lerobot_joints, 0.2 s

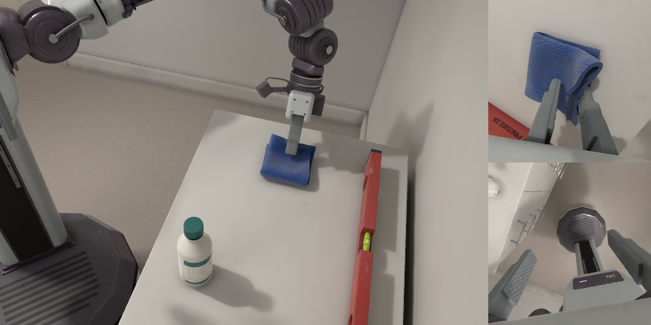R joints 152 -2 -103 84 -84 63 172, 376 43 310, 0 0 -100, 0 -100 0, 104. L joints 18 103 -25 87 -67 31 -44, 378 580 26, 29 -28 -92, -66 63 -40, 25. Torso joints 595. Camera 885 125 742, -55 37 -75, 51 86 5
{"right_j1.pos": 152.1, "right_j2.pos": -2.1, "right_j3.pos": -102.9, "right_j4.pos": 84.2, "right_j5.pos": -83.9, "right_j6.pos": 63.1, "right_j7.pos": 172.3, "right_grip.pos": 100, "left_j1.pos": 18.1, "left_j2.pos": 103.5, "left_j3.pos": -25.0, "left_j4.pos": 86.9, "left_j5.pos": -67.1, "left_j6.pos": 30.8, "left_j7.pos": -44.4, "left_grip.pos": 24, "t1.pos": 595.2}

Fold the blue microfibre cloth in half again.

{"right_j1.pos": 152.0, "right_j2.pos": -2.0, "right_j3.pos": -102.8, "right_j4.pos": 84.4, "right_j5.pos": -83.9, "right_j6.pos": 63.0, "right_j7.pos": 172.4, "right_grip.pos": 100, "left_j1.pos": 11.0, "left_j2.pos": 107.5, "left_j3.pos": -17.1, "left_j4.pos": 88.1, "left_j5.pos": -70.8, "left_j6.pos": 30.8, "left_j7.pos": -43.1, "left_grip.pos": 28, "t1.pos": 595.6}
